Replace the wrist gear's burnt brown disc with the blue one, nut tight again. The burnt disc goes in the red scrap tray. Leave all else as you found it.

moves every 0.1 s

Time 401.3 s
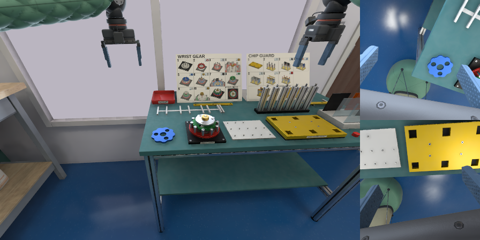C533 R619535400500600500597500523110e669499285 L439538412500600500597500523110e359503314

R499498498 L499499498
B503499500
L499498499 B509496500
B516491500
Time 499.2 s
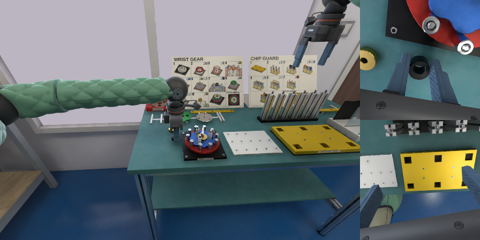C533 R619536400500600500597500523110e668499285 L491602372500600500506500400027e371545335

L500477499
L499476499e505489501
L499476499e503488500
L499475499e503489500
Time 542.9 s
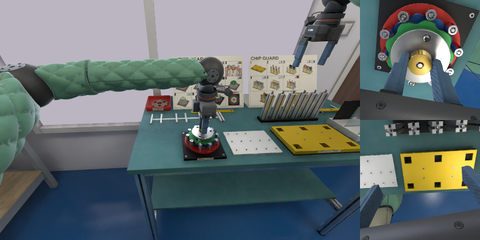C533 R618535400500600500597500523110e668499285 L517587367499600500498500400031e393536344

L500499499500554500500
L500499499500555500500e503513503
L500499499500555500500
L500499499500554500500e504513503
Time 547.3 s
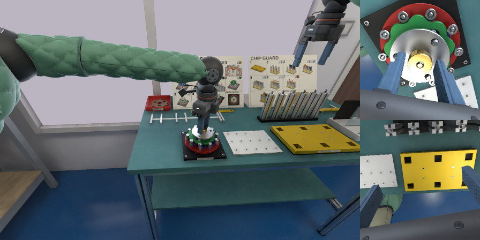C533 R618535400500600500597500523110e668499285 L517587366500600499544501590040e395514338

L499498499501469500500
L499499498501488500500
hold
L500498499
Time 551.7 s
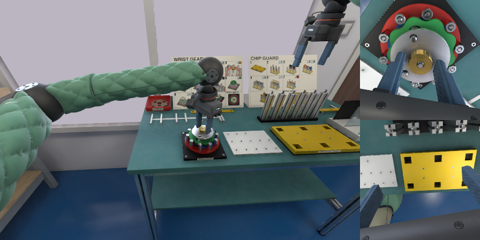C533 R618535400500600500597500523110e668499285 L517587366500600500442500582040e394548345

L499499499500447500500
L499498499500446500500
L499498499500447500500e502494500
L499498499500446500500
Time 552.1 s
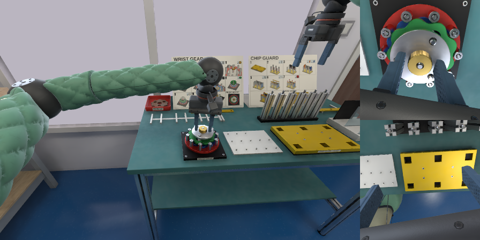C533 R618535400500600500597500523110e668499285 L517587366500600500400500506040e393544345

L500498499501447500500
L500499499501447500500e504495501
L499498499500447500500
L499498499500446499500e503493500
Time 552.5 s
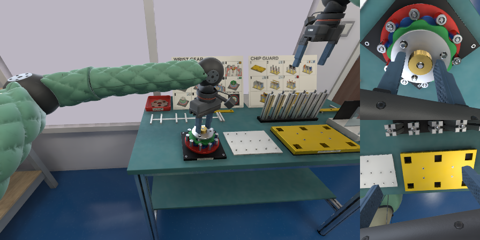C533 R618536400500600500597500523110e668499285 L517588367499600500426500432040e393541345

L499499499500447499500
L499498499500447500500e505491500
L499498499500446500500
L500498498500447500500e505491500
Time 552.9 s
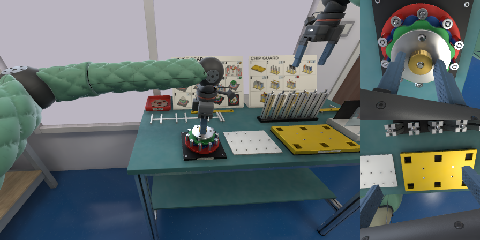C533 R618535400500600500597500523110e668499285 L517587367499600500497500400040e393536344

L500498498500446500500
L499498499500446500500e503490499
L499498499500447499500
L499498499500447499500
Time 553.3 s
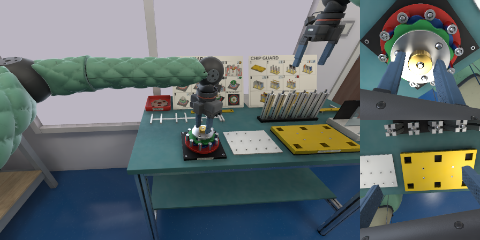C533 R618535400500600500597500523110e668499285 L517587367499600500570500429040e393531343

L499498499500447500500e504489499
L500498499500446500500
L500498498500450500500
L499499499500469500500
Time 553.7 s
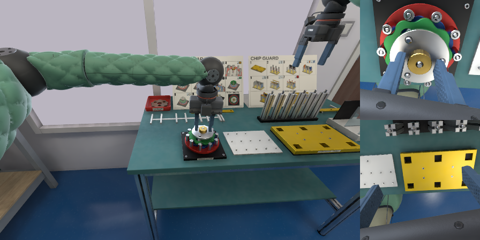C533 R618535400500600500597500523110e668499285 L517587366499600499600501500040e394526342

hold
L499499499
hold
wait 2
L500498499500500500479
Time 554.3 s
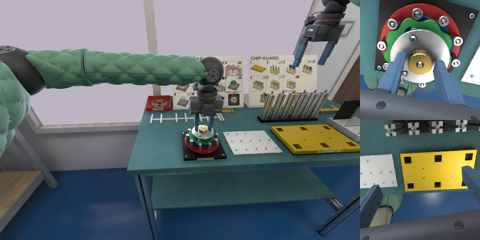C533 R618535400500600500597500523110e668499285 L517587366499600499600501508040e394525342

hold
hold
hold
hold
hold
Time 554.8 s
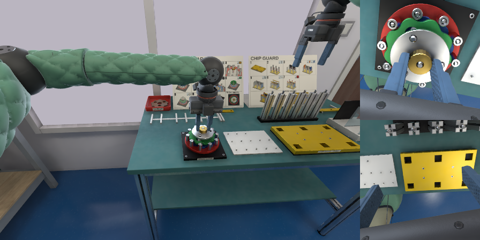C533 R618535400500600500597500523110e668499285 L517587367499600499600501508031e394525342

L500499499500511499500e503504502
L500499499500531499500
L499499499500545499500
L500499499500549500500e502517505
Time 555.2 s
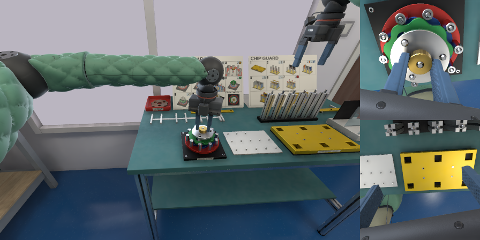C533 R618535400500600500597500523110e668499285 L517587367499600499592500461031e394528342

L500499499500549500500
L500499499500549499500
L500499499500549499500e503515504
L499499499500549500500
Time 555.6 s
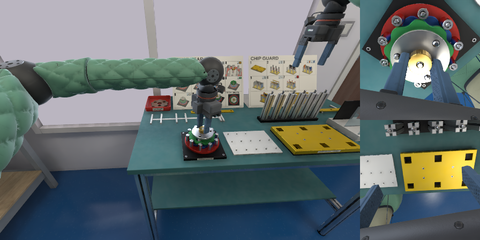C533 R618536400500600500597500523110e668499285 L517587367499600500551500414031e393533343

L500499499500550500500
L500499499500549500500e502513503
L500499499500550499500
L500499499500550499500
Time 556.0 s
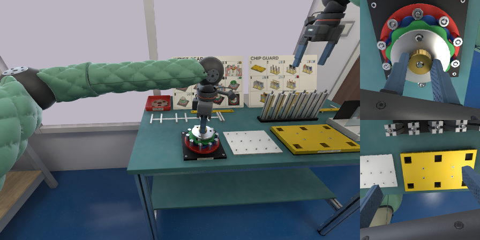C533 R618535400500600500597500523110e668499285 L517587367500600500470500405031e393537344

L499499499500547500500
L500499499501542500500e502508502
L500499499500538500500
L500499499500536500500
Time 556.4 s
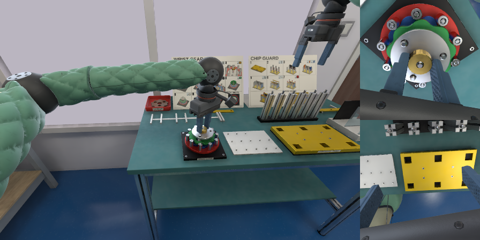C533 R618535400500600500597500523110e668499285 L517587367500600500420500441031e394541345

L500499499500536500500
L500499499500537500500
L500499499500538500500e503508502
L500499499500537500500
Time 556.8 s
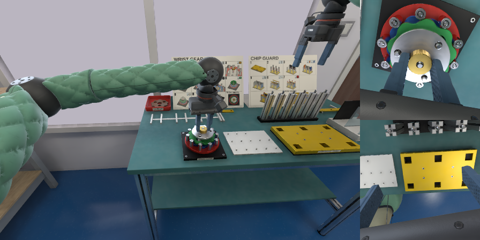C533 R619535400500600500597500523110e668499285 L517587367500600500400500491031e394544345

L500499499500529500500
L500499499500515500500
hold
hold
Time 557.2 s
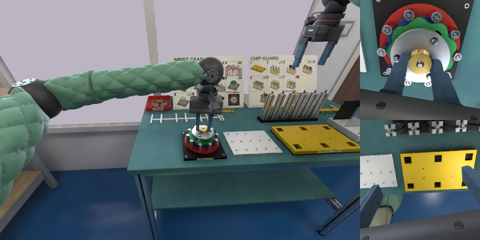C533 R619536400500600500597500523110e668499285 L517587367500600500400500510031e394545345

L500499498501501499529
hold
hold
hold
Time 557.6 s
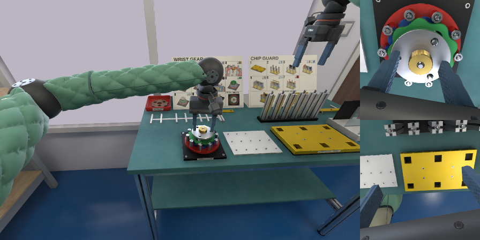C533 R619536400500600500597500523110e668499285 L517588366500600501401500511060e394545345

L499498499500500500500
hold
L499497499
L499491499
L499482499
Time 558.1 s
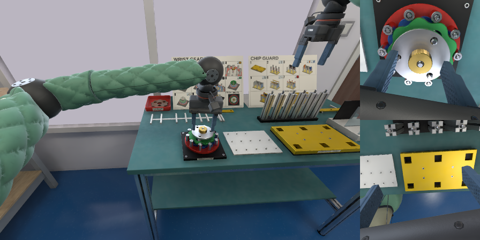C533 R618535400500600500597500523110e668499285 L517586367500600501401500511060e394545345

L499468498500499500500
L498456497500497500500e504476498
L496449494500492500500
L493450490500488500500
